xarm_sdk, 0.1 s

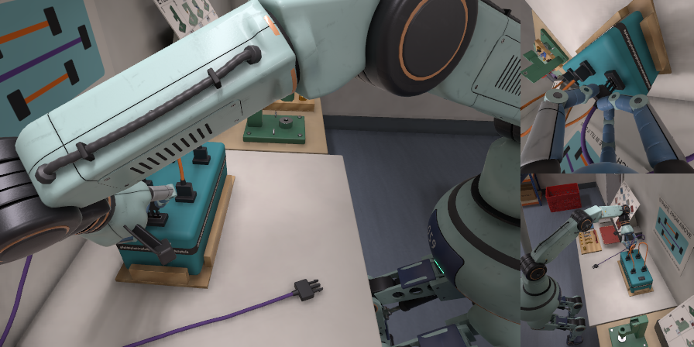R 578 123 162, 2 -71 -70, 89 33 -31, 20, tips 0 -22 145, -6 -4 131, -20 15 146. Base. Camera 374 465 499, 6 -79 -61, -100 -7 0
arm.set_servo_cartesian([578.0, 123.1, 161.7, -156.2, 39.7, 125.8])
arm.set_gripper_position(120)
arm.move_thumb(0.0, -22.1, 145.2)
arm.move_index(-6.4, -3.6, 130.9)
arm.move_middle(-19.6, 15.0, 145.6)
base.move(0.0, 0.0, 0.0)

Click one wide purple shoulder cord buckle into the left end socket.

arm.set_servo_cartesian([577.0, 123.2, 162.4, -157.5, 37.2, 126.2])
arm.set_gripper_position(31)
arm.move_thumb(1.0, 2.6, 131.4)
arm.move_index(-6.3, -3.7, 131.1)
arm.move_middle(7.9, -13.4, 122.1)
base.move(0.1, 0.1, 0.0)
